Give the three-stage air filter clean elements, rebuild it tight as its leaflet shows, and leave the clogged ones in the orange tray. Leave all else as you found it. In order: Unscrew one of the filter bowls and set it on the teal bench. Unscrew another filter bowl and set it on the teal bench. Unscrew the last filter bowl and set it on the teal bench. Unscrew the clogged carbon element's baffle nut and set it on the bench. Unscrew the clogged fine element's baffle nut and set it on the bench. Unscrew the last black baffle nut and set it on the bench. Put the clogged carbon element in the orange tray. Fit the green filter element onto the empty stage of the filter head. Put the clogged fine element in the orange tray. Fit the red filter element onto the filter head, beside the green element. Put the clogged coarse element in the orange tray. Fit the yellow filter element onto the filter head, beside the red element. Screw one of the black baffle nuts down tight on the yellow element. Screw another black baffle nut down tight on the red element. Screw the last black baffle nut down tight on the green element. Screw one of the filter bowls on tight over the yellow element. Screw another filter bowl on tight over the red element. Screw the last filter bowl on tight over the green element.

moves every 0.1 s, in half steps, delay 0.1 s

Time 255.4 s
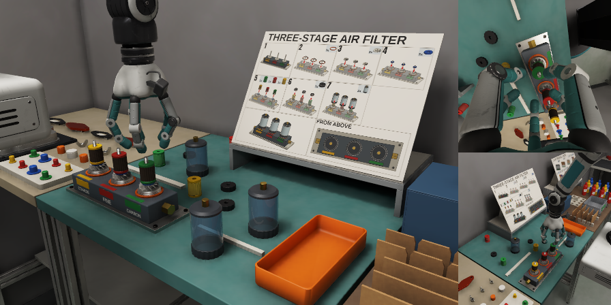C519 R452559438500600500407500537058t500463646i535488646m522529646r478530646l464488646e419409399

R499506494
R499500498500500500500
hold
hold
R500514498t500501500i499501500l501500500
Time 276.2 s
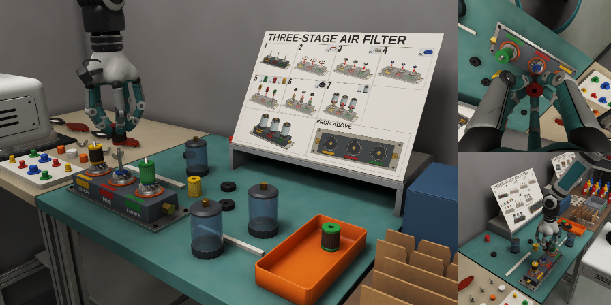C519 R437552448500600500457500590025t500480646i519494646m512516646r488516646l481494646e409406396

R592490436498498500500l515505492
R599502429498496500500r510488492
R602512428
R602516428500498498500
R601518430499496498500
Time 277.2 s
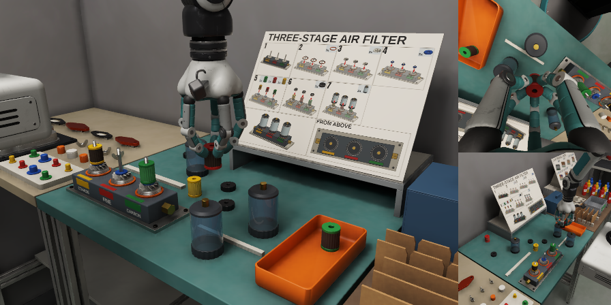C519 R488555414499600500452499588024t500480646i519494646m512516646r488516646l481494646e433411390

R597526429499498498500m491486492
R597530431499496498500
R594536434
R587546439498498500500
R565550452500498500500
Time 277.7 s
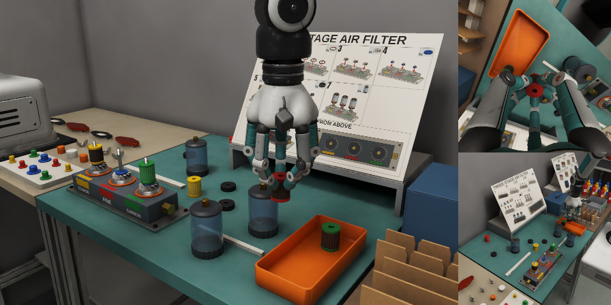C519 R516563395500600500449499586024t500480646i519494646m512516646r488516646l481494646e452422384

R540550473500498498500
R517536488
R503516497
hold
hold
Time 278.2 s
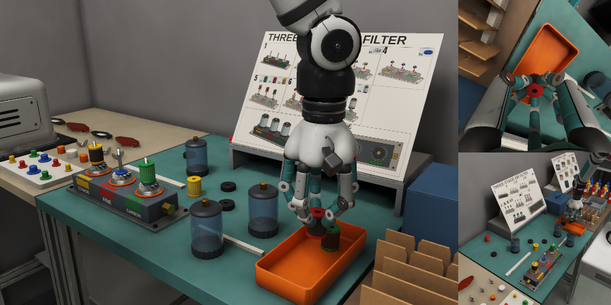C519 R526574388499600500448499586024t500480646i519494646m512516646r488516646l481494646e463431382

hold
hold
hold
R496498501
hold
hold
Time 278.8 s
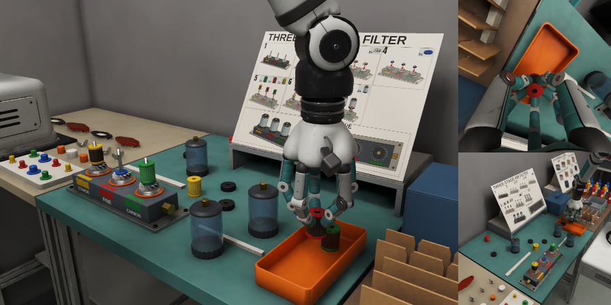C519 R526574388500600500448500586024t500480646i519494646m512516646r488516646l481494646e463431382

hold
R496512499
R496526499
R499536498
R499540498
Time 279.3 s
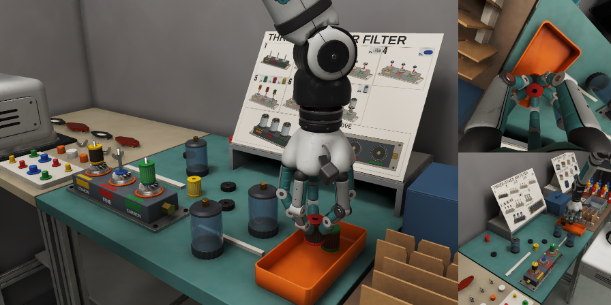C519 R526578389500600500448500586024t500480646i519494646m512516646r488516646l481494646e464433382

R498536500
R498530500i484504491m491486490
R498520500
R496510499
R498502500
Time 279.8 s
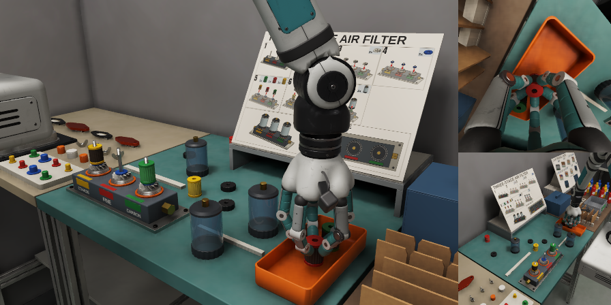C519 R526586388500600500448500586024t500480646i519493646m512516646r488516646l481494646e469439382

hold
hold
Rt500508496i488503494m493490494r507491494l511504494
R498498500500504500500t500503499i496501498m498496498r503497498l504501498
R496498499500506500500t500499500i501500500m501500500r500501500l499500500
R496500499500506500500
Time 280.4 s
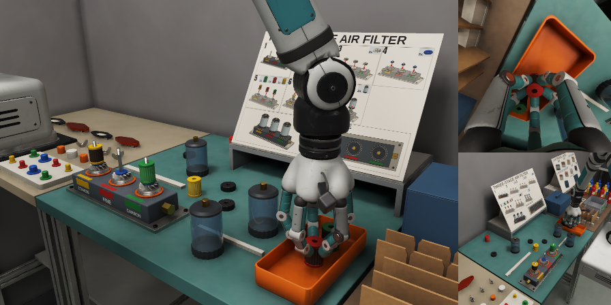C519 R526586388500600500450500587026t500479646i520493646m512517646r488517646l480493646e469439382

Rt500499500m500501500r499500500
R498498500500504500500i501500500r499500500l499500500
R498494500t500497500i503499500m501502500r498502500l497499500
R498490500t500497499m502503499r498503499
R498484500m502502500
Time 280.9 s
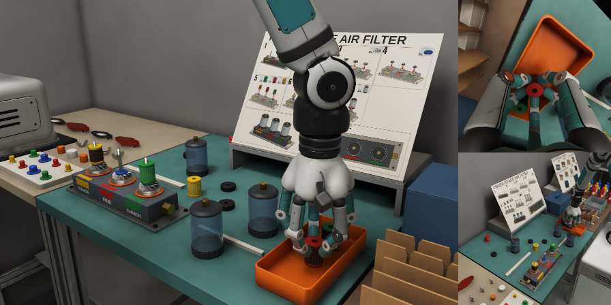C519 R526586388500600500453500588031t500476646i522492646m514518646r486519646l478493646e469439383

R498480500t500499500i502499500m501502500r499502500
R498484500t500499501m501501501r499501501l499499500
Rt500499501
Rl499500500
Rm500501500
Rt500498500i502500500m501502500r499502500l498500500
